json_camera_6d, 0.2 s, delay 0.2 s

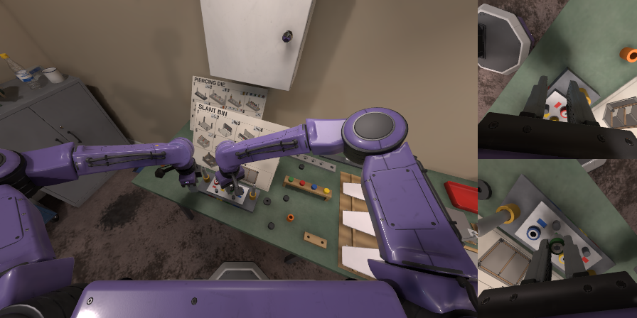R -31 118 649, 0 63 78, -85 41 -32, 22. L -181 107 654, 0 62 78, -13 -78 61, 31. Base. Head 0 52. Camera 672, 0 -62 -79
{"right": {"position": [-0.031, 0.118, 0.649], "rotation": [0.521, 0.666, -0.535, -0.854, 0.408, -0.324], "gripper": 0.022}, "left": {"position": [-0.181, 0.107, 0.654], "rotation": [-0.991, 0.103, -0.084, -0.133, -0.778, 0.614], "gripper": 0.031}, "base": [0.000, 0.000, 0.000], "head": [0.001, 0.906]}

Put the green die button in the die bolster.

{"right": {"position": [-0.027, 0.109, 0.683], "rotation": [0.608, 0.620, -0.495, -0.794, 0.478, -0.376], "gripper": 0.000}, "left": {"position": [-0.181, 0.108, 0.654], "rotation": [-0.991, 0.103, -0.083, -0.133, -0.778, 0.614], "gripper": 0.031}, "base": [0.000, 0.000, 0.000], "head": [0.002, 0.906]}
